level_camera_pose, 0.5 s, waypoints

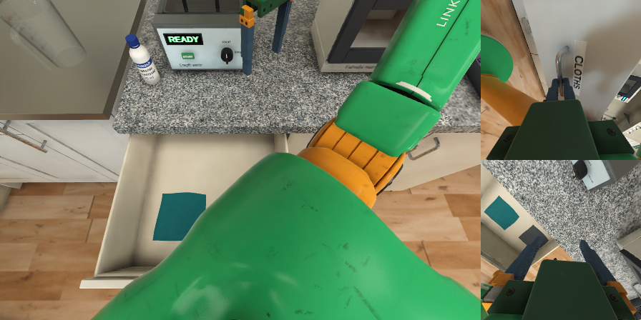R 46 284 356, 0 100 0, 70 0 71, 80. L -93 585 -123, 32 50 80, -1 -85 53, 10. Camera 1347, 0 92 40, 100 0 0
R511571339500600500570500571080 L477646219532550580499415553010

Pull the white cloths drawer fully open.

L477647218533552579499416555032
